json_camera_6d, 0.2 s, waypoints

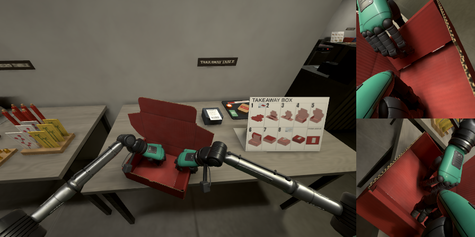R 39 232 569, 9 66 75, -95 -18 27, 36, tips 17 22 124, 22 73 125, 4 72 124, -12 71 122, -28 73 109. L -98 225 628, 0 68 74, -100 3 -3, 0, tips 14 -41 124, 21 -48 125, 5 -49 124, -13 -51 122, -27 -53 109. Base. Head -5 35. Camera 1368, 0 -78 -63
{"right": {"position": [0.039, 0.232, 0.569], "rotation": [-0.314, 0.733, -0.604, -0.945, -0.183, 0.269], "gripper": 0.036, "thumb": [0.017, 0.022, 0.124], "index": [0.022, 0.073, 0.125], "middle": [0.004, 0.072, 0.124], "ring": [-0.012, 0.071, 0.122], "little": [-0.028, 0.073, 0.109]}, "left": {"position": [-0.098, 0.225, 0.628], "rotation": [0.047, 0.735, -0.676, -0.999, 0.034, -0.032], "gripper": 0.000, "thumb": [0.014, -0.041, 0.124], "index": [0.021, -0.048, 0.125], "middle": [0.005, -0.049, 0.124], "ring": [-0.013, -0.051, 0.122], "little": [-0.027, -0.053, 0.109]}, "base": [0.000, 0.000, 0.000], "head": [-0.086, 0.612]}

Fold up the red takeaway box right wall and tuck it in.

{"right": {"position": [0.041, 0.240, 0.574], "rotation": [-0.303, 0.810, -0.502, -0.947, -0.197, 0.253], "gripper": 0.017, "thumb": [0.016, 0.034, 0.121], "index": [0.021, 0.067, 0.124], "middle": [0.004, 0.071, 0.124], "ring": [-0.012, 0.069, 0.122], "little": [-0.028, 0.072, 0.109]}, "left": {"position": [-0.102, 0.234, 0.635], "rotation": [0.046, 0.731, -0.681, -0.999, 0.026, -0.040], "gripper": 0.000, "thumb": [0.016, -0.055, 0.119], "index": [0.020, -0.043, 0.122], "middle": [0.004, -0.047, 0.123], "ring": [-0.013, -0.051, 0.121], "little": [-0.027, -0.053, 0.109]}, "base": [0.000, 0.000, 0.000], "head": [-0.083, 0.612]}
